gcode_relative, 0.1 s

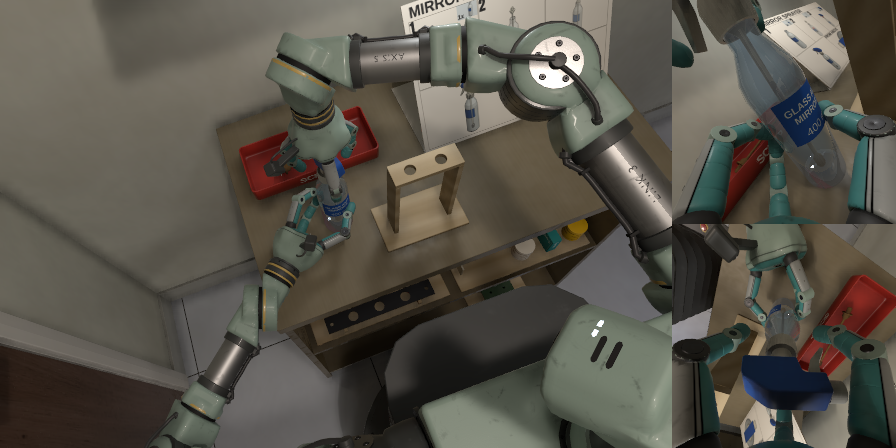R 506 122 197, 0 0 -100, 100 -4 0, 78, tips 0 -51 147, 39 22 146, -38 22 146. L 514 135 86, 68 -74 0, -74 -68 0, 39, tips 0 49 146, 7 -16 139, -8 -16 139. Base. Camera 83 176 883, 42 -5 -90, -32 -94 -10

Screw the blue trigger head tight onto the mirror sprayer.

T1 G91 G1 X0.0 Y0.0 Z0.0 A0.0 B0.0 C0.0 S69.2
T1 M100 (thumb) 0.0 1.2 0.0
T1 M100 (index) -1.2 -0.8 0.0
T1 M100 (middle) 1.2 -0.7 0.0
T2 G91 G1 X0.0 Y0.0 Z0.0 A0.0 B0.0 C0.0 S24.3
